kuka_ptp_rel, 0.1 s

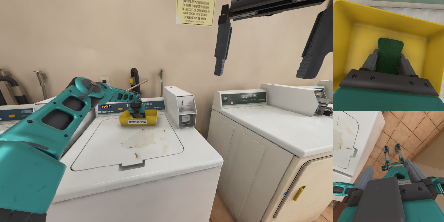R joints 135 1 -81 63 -51 115 -105, 344 36 1268, 0 0 -100, 0 -100 0, 94. L joints -66 133 27 46 -58 45 26, 607 600 939, 41 30 -86, 59 -81 0, 56. Torso joints 154. Camera 117 51 1268, 78 52 -36, 55 -83 0

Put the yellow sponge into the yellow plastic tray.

R: PTP_REL {A1 0.01, A2 0.06, A3 0.02, A4 0.09, A5 0.02, A6 -0.01, A7 0.04}
L: PTP_REL {A1 0.13, A2 -0.03, A3 -0.08, A4 0.15, A5 -0.08, A6 -0.03, A7 0.10}
L: GRIP(93.6)
